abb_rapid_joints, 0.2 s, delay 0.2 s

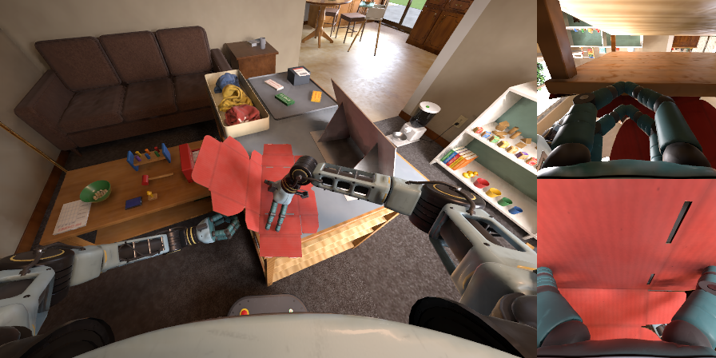R joints 58 34 -83 94 -103 59 56, 452 -25 826, 1 43 -90, -100 2 0, 112, tips 19 -94 113, 19 95 112, -19 93 114, -19 -94 113. L joints 39 47 -100 72 24 58 -69, 405 105 797, 28 -96 0, 96 28 0, 0, tips 19 3 130, 19 -7 131, -19 -5 130, -19 5 130. Torso joints 718. Base. Head -3 53. Camera 127 -3 1414, 60 -3 -80, -5 -100 0
T_ROB_R: MoveAbsJ [58.2,34.4,-82.8,94.1,-103.1,58.5,56.4], vmax, fine, tool0;
T_ROB_R: g_MoveTo 111.7;
T_ROB_R: Set_thumb [18.6,-93.7,113.3];
T_ROB_R: Set_index [18.6,94.8,112.3];
T_ROB_R: Set_middle [-18.6,93.4,113.6];
T_ROB_R: Set_ring [-18.6,-94.2,112.9];
T_ROB_L: MoveAbsJ [39.3,46.9,-99.8,72.1,24.4,58.5,-69.2], vmax, fine, tool0;
T_ROB_L: g_MoveTo 0.0;
T_ROB_L: Set_thumb [18.6,2.5,129.8];
T_ROB_L: Set_index [18.6,-6.8,130.7];
T_ROB_L: Set_middle [-18.6,-4.7,129.9];
T_ROB_L: Set_ring [-18.6,4.6,130.2];
Set_torso [718.1];
Set_base [0.0,0.0,0.0];
Set_head [-2.9,52.6];

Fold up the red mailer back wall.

T_ROB_R: MoveAbsJ [56.6,39.6,-80.6,97.3,-99.2,56.3,52.0], vmax, fine, tool0;
T_ROB_R: Set_thumb [19.5,-94.7,112.3];
T_ROB_R: Set_index [18.6,94.4,112.5];
T_ROB_R: Set_middle [-18.6,95.2,111.7];
T_ROB_R: Set_ring [-18.6,-94.2,112.7];
T_ROB_L: MoveAbsJ [45.6,51.8,-101.5,80.9,21.6,47.5,-64.5], vmax, fine, tool0;
T_ROB_L: Set_thumb [18.6,-19.6,115.5];
T_ROB_L: Set_index [18.6,27.2,105.4];
T_ROB_L: Set_middle [-18.6,27.1,106.3];
T_ROB_L: Set_ring [-18.6,-27.4,105.7];
Set_base [0.1,0.3,0.0];
